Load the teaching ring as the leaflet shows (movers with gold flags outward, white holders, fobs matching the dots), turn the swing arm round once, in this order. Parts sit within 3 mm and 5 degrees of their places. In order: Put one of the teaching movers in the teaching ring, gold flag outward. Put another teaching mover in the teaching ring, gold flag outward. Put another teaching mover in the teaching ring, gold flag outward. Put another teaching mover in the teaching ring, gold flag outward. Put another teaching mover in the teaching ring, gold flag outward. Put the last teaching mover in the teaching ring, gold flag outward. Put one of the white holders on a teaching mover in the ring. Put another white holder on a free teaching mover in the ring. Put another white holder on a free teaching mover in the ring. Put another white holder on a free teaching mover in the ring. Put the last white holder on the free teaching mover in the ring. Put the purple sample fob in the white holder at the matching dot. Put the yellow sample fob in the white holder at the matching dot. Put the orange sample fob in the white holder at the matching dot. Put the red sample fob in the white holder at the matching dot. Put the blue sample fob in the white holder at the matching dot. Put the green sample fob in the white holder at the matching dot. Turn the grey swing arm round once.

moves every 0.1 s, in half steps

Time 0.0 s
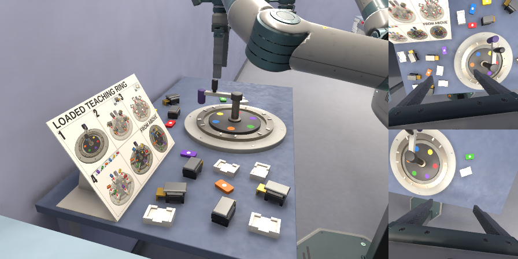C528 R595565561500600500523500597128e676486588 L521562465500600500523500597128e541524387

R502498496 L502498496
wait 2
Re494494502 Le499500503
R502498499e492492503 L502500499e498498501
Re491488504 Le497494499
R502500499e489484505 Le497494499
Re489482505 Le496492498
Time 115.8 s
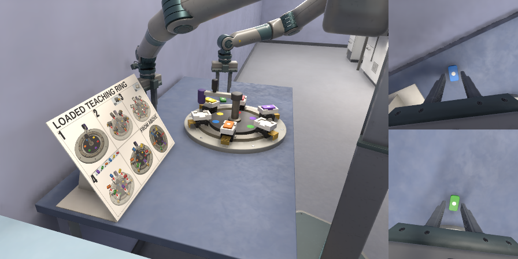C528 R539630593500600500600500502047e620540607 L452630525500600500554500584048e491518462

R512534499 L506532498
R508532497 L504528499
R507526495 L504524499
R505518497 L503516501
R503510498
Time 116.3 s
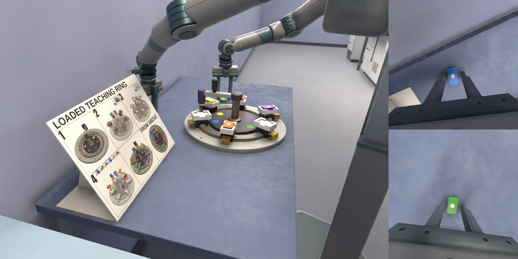C528 R540635593500600500600500502047e621543606 L453635525500600500554500584048e494522465

L504502499
hold
hold
R501498497500500500476 L503496498500500500475
hold
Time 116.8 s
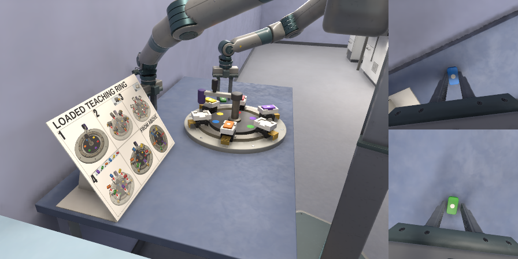C528 R540636593500600500600500502033e621543605 L453636525500600500554500584031e494523466

hold
hold
L503496498501500502491
R502498499500500500491
hold
hold
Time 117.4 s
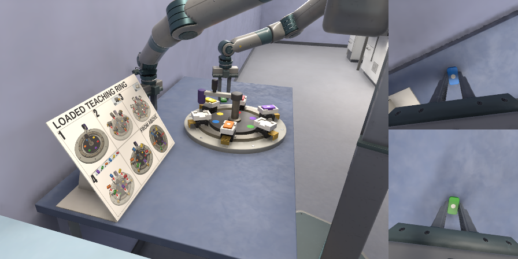C528 R540636593500600500600500502031e621543605 L453636525500600500554500584031e494523465

hold
R503478501 L511486495500496500500
R506456498 L524472493500490500500
R515432483501496502500 L549452486500482500500
R523418462500492500500 L573436479502474499500
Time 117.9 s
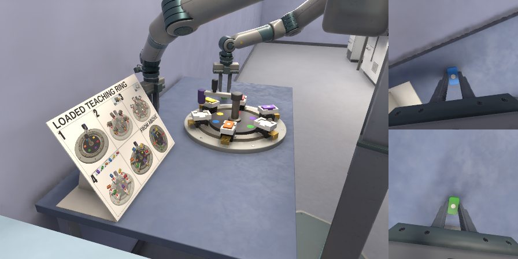C528 R541630592500600500600500503031e622541607 L457632524499600500549501587031e491519461

R534410440500488500500 L593426470501464497500
R544402412499482498500 L610416463501456497500
R557402388499478498500 L626408457501448497500e465424432
R564422364499472498500 L644402452499444498500
R571448349499470498500 L660402446498438497500
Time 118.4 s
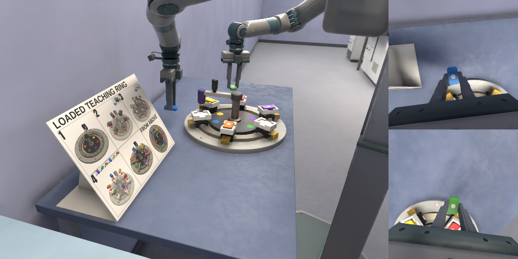C528 R550612572499600501599501517031e626537612 L479615517499600501519499598031e483504445

R572472336499468498500 L666422444499436496500
R571486332499466498500 L660448446499436496500
R565494329499466498500 L635484456501446497500
R557498332499466498500 L603514466499458498500
R550500332499466498500 L565530477499472498500
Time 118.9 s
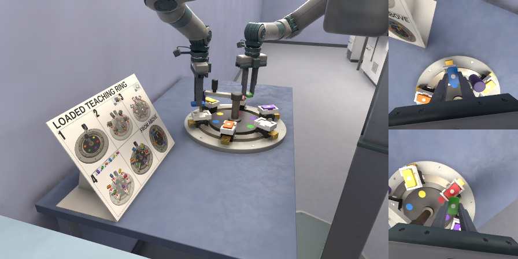C528 R562610539500600500592500539031e620543604 L506609508500600500482500598031e481501437

R545498333499466498500 L535536488
R539496330500466500500 L515530494
R533492329500466500500e401522398 L507524495
R529494330500468500500e392508392 L503514498
R526496337499468498500e386490394
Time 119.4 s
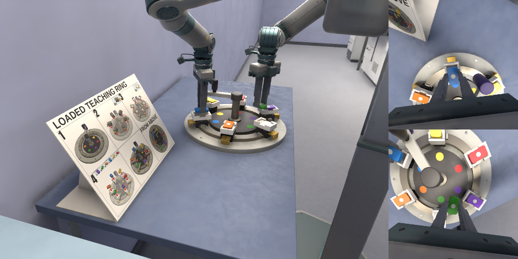C528 R569609506500600501581500559031e602550586 L509614507500600500477500597031e482505437

R521500362499474498500e406492402
R514502391497478499500
R512512429
R508522463498492501500
R506526484
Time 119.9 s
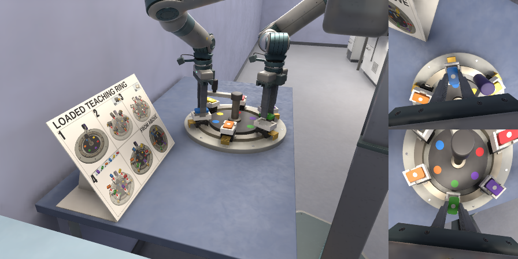C528 R571612488500600500573500568031e589550570 L509615507500600500477500597031e482506437

R504522495 L503498501
R503514498
hold
hold
hold
hold
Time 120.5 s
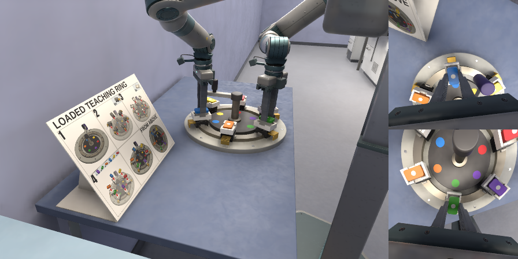C528 R571614487500600500573500569031e590551569 L509615506500600500477500597031e482506437

hold
hold
L504498502
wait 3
R502502499500502500500 L501502502
R500506500 L500506500498502501500
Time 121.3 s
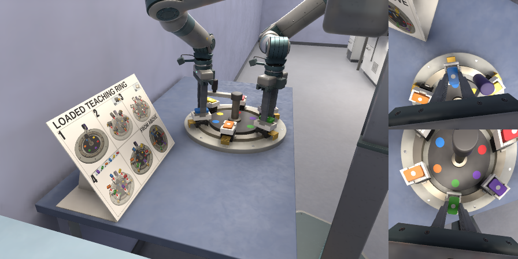C528 R571614487500600500573500568031e590552569 L509615507500600500477500597031e482506437

R500512500 L500512500e502502513
R500514500 L503514501
R501516502 L503514501500502500500
R501514502 L503512501
R503510501
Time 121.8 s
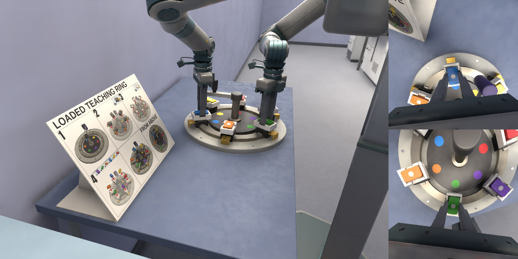C528 R570617488500600500573500568031e591552569 L508617507500600500479500598031e483507439

hold
hold
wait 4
R502500503
hold
hold
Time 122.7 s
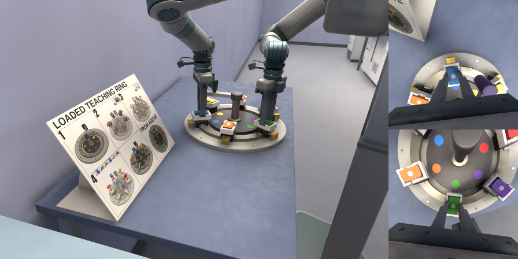C528 R570618488500600500573500568031e591552569 L508617507500600500479500598031e483507438

L503498501500500500500
hold
hold
hold
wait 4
R503500501500500500515 L503498501500500500514
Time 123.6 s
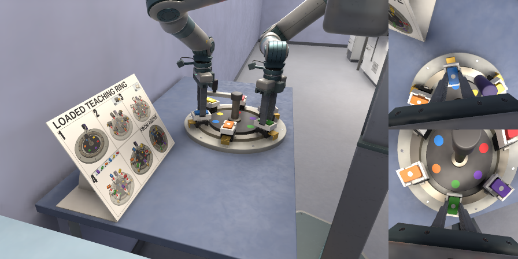C528 R570618488500600500573500568031e591552570 L508617507501600500479500598031e483507438

R503500501500500500510 L503498501500500500510
hold
hold
R503496501 L502496499
R503486501 L503490498
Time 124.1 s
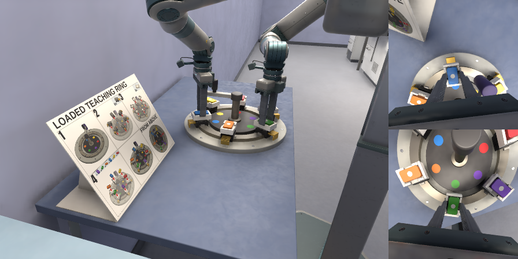C528 R570618488500600500573500568041e591552570 L508617507501600500479500598041e483507438

R499470506500496500500 L500478490499500503500
R486448522500480500500 L496456469
R470424548500462500504 L485434440
R447398578500438500500 L472416400
R429378598500418500504e455358594 L463410365
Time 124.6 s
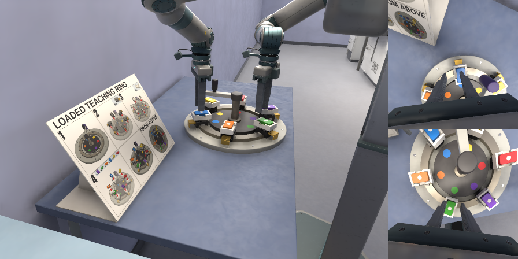C528 R565605496500600500556500583049e586543576 L505607496499600500479500598041e481501429

R407368608500404500500e459340596 L457416343
R391368606500396500500 L455428332499500498500
R380374597500394500500 L456448334e542448321
R375386586500394500500 L455468336e554462332
R368410569500394500500 L458490340e563474345
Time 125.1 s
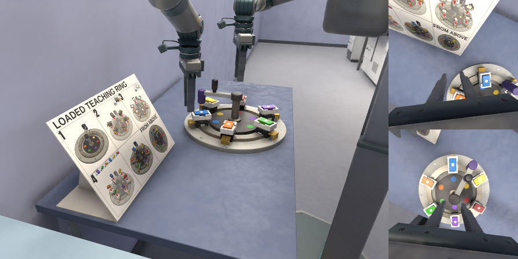C528 R542581515500600500489500599049e579512592 L495595464500600501479499598041e486489392

R368438552500400500504 L461508340e571488356
R387474537500416500500 L462516346e575494369
R413504526501436502497 L465518357e571494388
R447524515501460502500 L474512392
R476532507 L483508429
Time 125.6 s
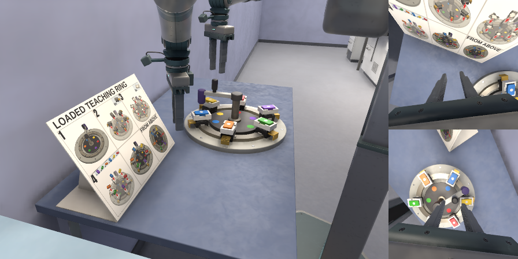C528 R524578521501600500446501584050e574501590 L488598438500600501479500598041e500486366

R492528506 L492502464
R498522504499496503500
hold
hold
R503500501
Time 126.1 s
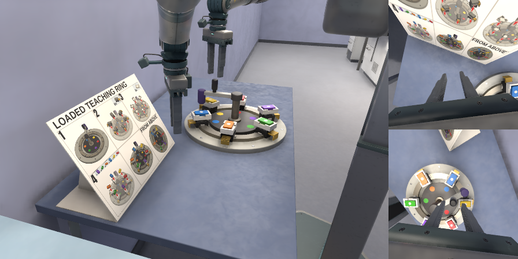C528 R522582522500600500442500581050e574504589 L487599434500600500479500598041e503486363

hold
L503498501
hold
R503500501500498500500
R503510498500484500500
R502524496500470500500
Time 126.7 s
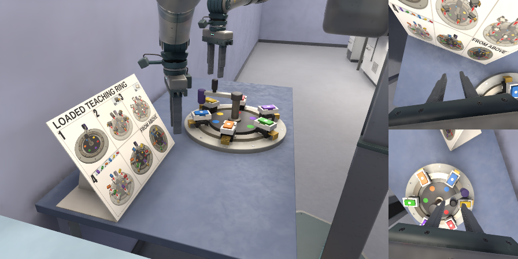C528 R522583522500600500439500579050e574504589 L487599434500600500479500598041e503486363

R502540496500464500500
R502552499500470500500
R503554501500480500500
R503546501
R504532499
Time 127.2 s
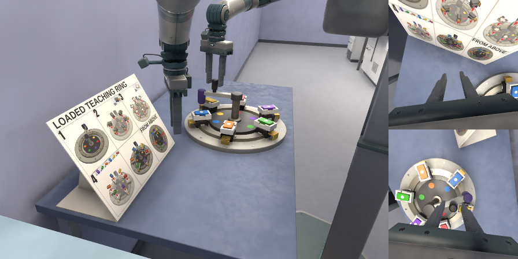C528 R522592522501600500427500568050e574508587 L486599434500600500479500598041e503486363

R504518499
R504508499
hold
hold
R503498501501500502473
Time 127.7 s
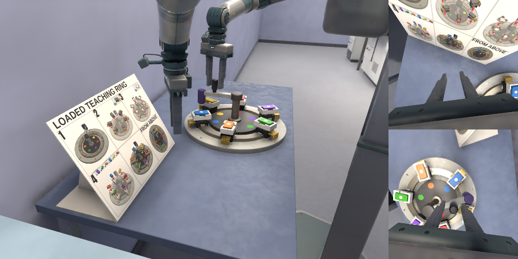C528 R522594522500600500427500568049e574510587 L487599434500600500479500598041e503486363

hold
hold
hold
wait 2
R506498501500506500500
R507496507500512500500
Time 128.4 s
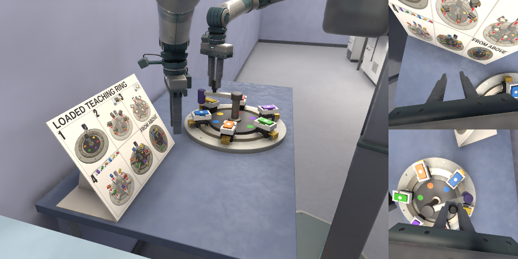C528 R522594522500600501427499569025e574509587 L486599434500600500479500598041e503486363

R514496524500532500500
R522498543500556500500
R543496563498586501500
R564496575498610501500e571530568
R587496574500626500500
